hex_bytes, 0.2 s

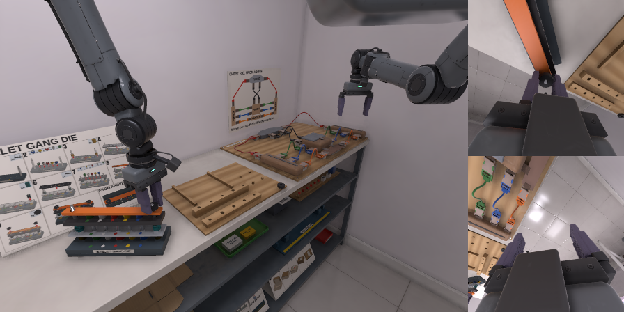R 501 232 962, 0 100 0, 100 0 -8, 94. L -226 357 501, 0 100 0, 49 0 87, 29. Base. Camera 490, -1 40 92, 100 2 0

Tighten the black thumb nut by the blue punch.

8008008008008008000008008008007FF8007F6957800800800
